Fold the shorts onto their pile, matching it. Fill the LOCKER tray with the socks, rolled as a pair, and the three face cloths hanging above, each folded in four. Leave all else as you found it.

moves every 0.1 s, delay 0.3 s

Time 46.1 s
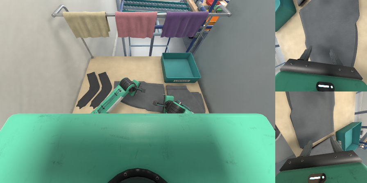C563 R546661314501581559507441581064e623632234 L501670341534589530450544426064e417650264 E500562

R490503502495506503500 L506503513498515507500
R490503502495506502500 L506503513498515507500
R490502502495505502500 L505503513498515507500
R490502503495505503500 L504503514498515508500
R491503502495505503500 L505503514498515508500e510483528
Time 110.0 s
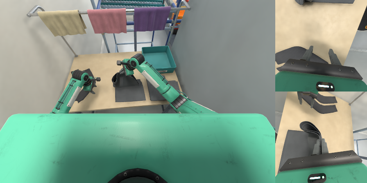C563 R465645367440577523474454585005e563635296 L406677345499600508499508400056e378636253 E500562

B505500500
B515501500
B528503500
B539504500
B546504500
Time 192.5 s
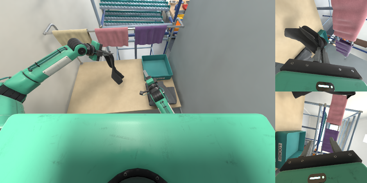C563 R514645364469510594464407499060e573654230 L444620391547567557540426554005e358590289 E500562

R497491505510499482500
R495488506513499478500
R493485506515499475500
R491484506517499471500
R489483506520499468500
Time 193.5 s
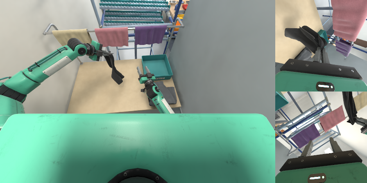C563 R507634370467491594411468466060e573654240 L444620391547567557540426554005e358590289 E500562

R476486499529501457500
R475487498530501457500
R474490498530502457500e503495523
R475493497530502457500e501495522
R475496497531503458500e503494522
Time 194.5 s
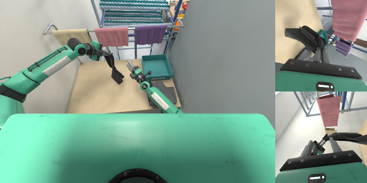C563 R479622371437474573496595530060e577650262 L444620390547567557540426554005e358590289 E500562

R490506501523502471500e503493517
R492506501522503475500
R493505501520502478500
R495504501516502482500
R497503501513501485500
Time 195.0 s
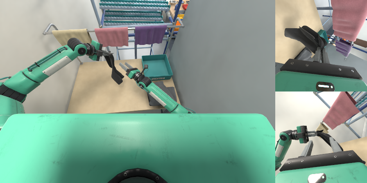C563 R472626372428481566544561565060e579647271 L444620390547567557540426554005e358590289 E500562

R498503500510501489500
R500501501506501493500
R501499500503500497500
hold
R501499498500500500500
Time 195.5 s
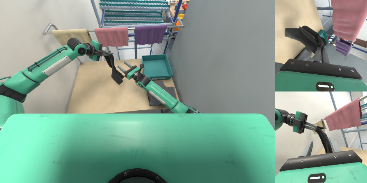C563 R468629373424487564561522576060e579644276 L444620390547567557540426554005e358590289 E500562

hold
hold
hold
hold
hold
hold
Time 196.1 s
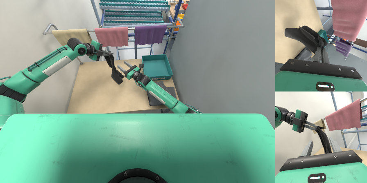C563 R468629373424487564561519577060e580644276 L444620390547567557540426554005e358590289 E500562

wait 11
L510498494
L519497489
R502499499 L523497486
L522497487
L521498487
L521498486
L519499486e505503505
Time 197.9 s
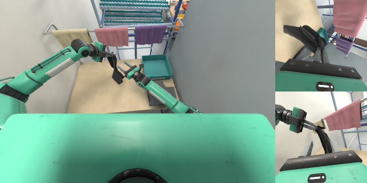C563 R469629373424487564561519577060e580644276 L450619387547567557540426554005e359591290 E500562

L517501486e504503504
L516501486
L516502487
L516501487
L516501487
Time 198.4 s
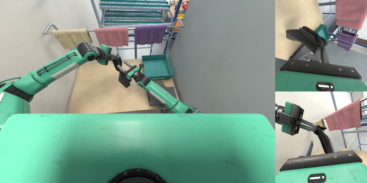C563 R468629373424487564561519577060e580644276 L460619380547567557540426554005e361593292 E500562

L517501486
L517502486
L516502486
L515502487
L510501491
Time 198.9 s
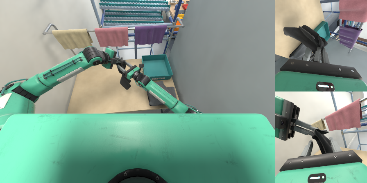C563 R468629373424487564561519577060e580644276 L469621373547567557540426554005e364597293 E500562

hold
hold
hold
hold
hold
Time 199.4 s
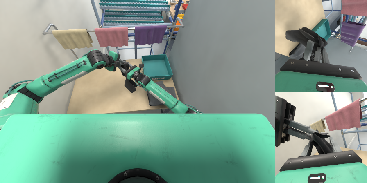C563 R468628373424487564561519577060e579644276 L474622369547567557540426554005e367600294 E500562

hold
hold
hold
hold
hold
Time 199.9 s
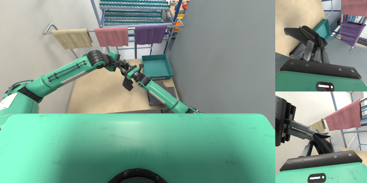C563 R468629373424487564561519577060e580644276 L474622369547567557540426554005e367600294 E500562

hold
hold
hold
hold
hold
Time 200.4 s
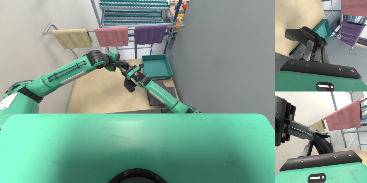C563 R468629373424487564561519577060e580644276 L474622369547567557540426554005e367599294 E500562

hold
hold
hold
hold
hold
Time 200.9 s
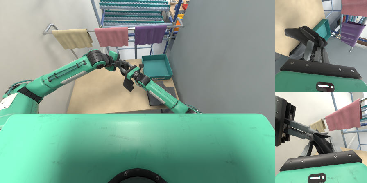C563 R468629373424487564561519577060e580644276 L474622369547567557540426554005e367599294 E500562

hold
hold
hold
hold
hold
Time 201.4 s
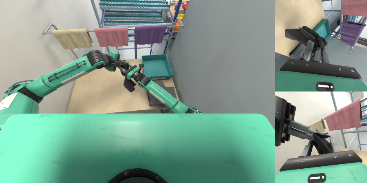C563 R468629373424487564561519577060e580644276 L474622369547567557540426554005e367599294 E500562

hold
hold
hold
hold
hold
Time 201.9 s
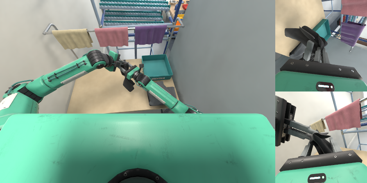C563 R468629373424487564561519577060e580644276 L474622369547567557540426554005e367599294 E500562

hold
hold
hold
hold
hold
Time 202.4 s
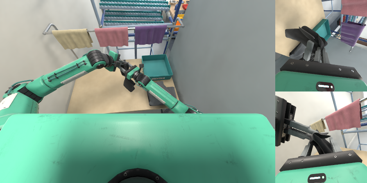C563 R468629373424487564561519577060e580644276 L474622369547567557540426554005e367599294 E500562

hold
hold
hold
hold
hold
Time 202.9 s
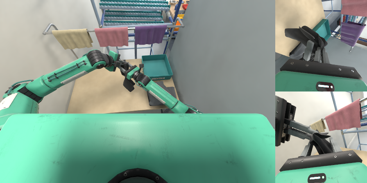C563 R468629373424487564561519577060e580644276 L474622369547567557540426554005e367599294 E500562

hold
hold
hold
hold
hold
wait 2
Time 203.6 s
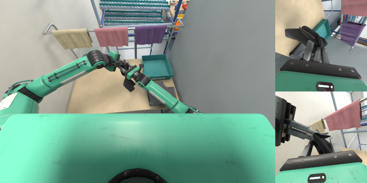C563 R468629373424487564561519577060e580644276 L474622369547567557540426554005e367599294 E500562

hold
R501499499500500500460
R501499499500500500460
R501499498500500500460
R501499498500500500475
hold
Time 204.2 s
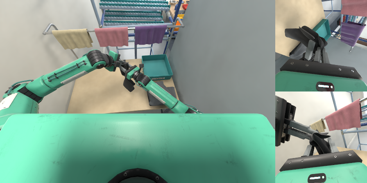C563 R468629374424487564561519577047e580644276 L474622369547567557540426554005e367599294 E500562

hold
hold
hold
hold
hold
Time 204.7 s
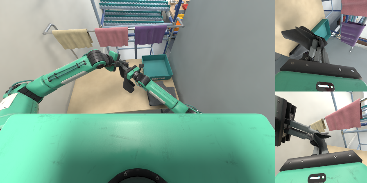C563 R468629373424488564561519577004e580644276 L474622369547567557540426554005e367600294 E500562

hold
R502499499
hold
hold
hold
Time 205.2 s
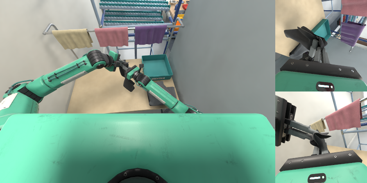C563 R468629373424488564561519577004e580644276 L474622369547567557540426554005e367600294 E500562

hold
hold
hold
hold
hold
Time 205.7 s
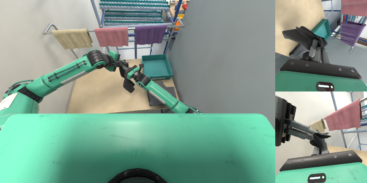C563 R469629373424488564561519577004e580644276 L474622369547567557540426554005e367600294 E500562

hold
hold
hold
hold
hold
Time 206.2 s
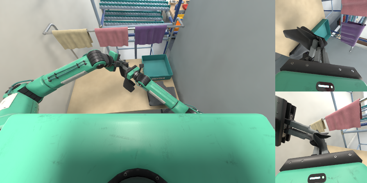C563 R469629373424488564561519577004e580644276 L474622369547567557540426554005e367600294 E500562

hold
hold
hold
hold
hold
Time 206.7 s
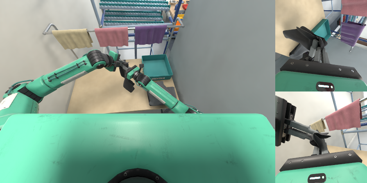C563 R469629373424488564561519577004e580644276 L474622369547567557540426554005e367600294 E500562

hold
hold
hold
hold
L501497499501500500514
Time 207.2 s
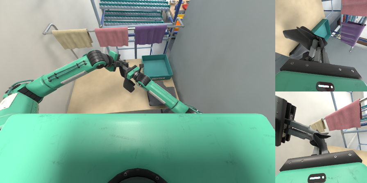C563 R469629373424488564561519577004e580644276 L474622369547567557540426554005e367600294 E500562

L501496498501500500513
L499495496500500500500
L498493495
L497492494
L497491492
L495489491
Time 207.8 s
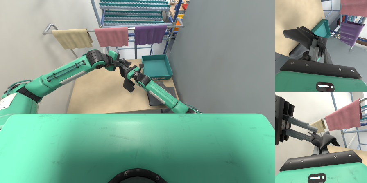C563 R469629373424488564561520577004e580644276 L473620368547567557540426554018e366599294 E500562

L495488491
L497492493
hold
hold
hold
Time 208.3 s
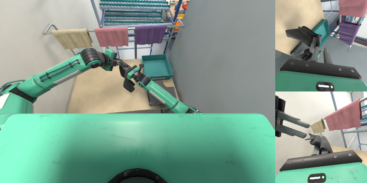C563 R469629373424488564561520577004e580644276 L471616365547567557540426554018e363596292 E500562

hold
hold
hold
L490496496500500500540
L480493494500500500540
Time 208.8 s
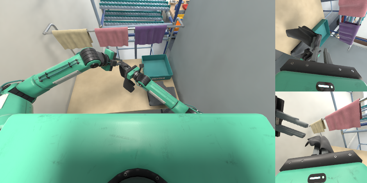C563 R469629373424488564561520577004e580644276 L470615365547567557540426554018e363596292 E500562

L475491492500500500540
L474492492500500500532
L475492493
L478493494
L487495496
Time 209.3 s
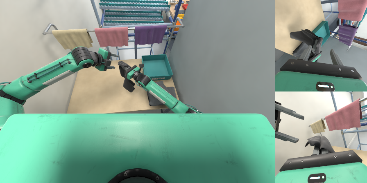C563 R469629373424488564561519577004e580644276 L461613362547567557540426554077e357592287 E500562

hold
hold
hold
hold
hold
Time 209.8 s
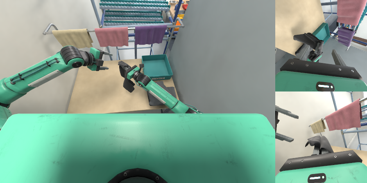C563 R469629374424488564561520577004e580644277 L454611361548567557540426554080e350586279 E500562

hold
hold
hold
hold
hold
hold
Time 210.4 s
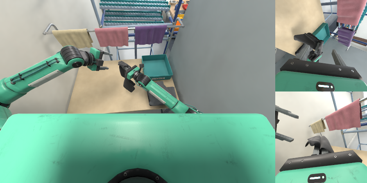C563 R469629374424488564561519577004e580644277 L454611361548567557540426554080e350586279 E500562

hold
hold
hold
hold
hold
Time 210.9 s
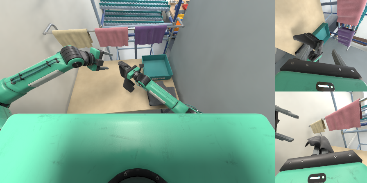C563 R469629374424488564561520577004e580644277 L454611361548567557540426554080e350586279 E500562

hold
hold
hold
hold
hold
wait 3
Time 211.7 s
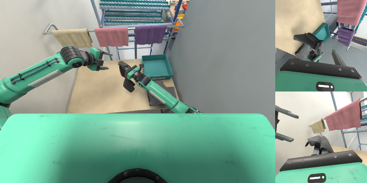C563 R469629374424488564561520577004e580644277 L454611361548567557540426554080e350586279 E500562

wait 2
R501499499499500502500
R501499499494498507500
R501499498485496515500
R501499498476494524500
R502499499468493530500
R502499499462493534500
R501499499458492535500
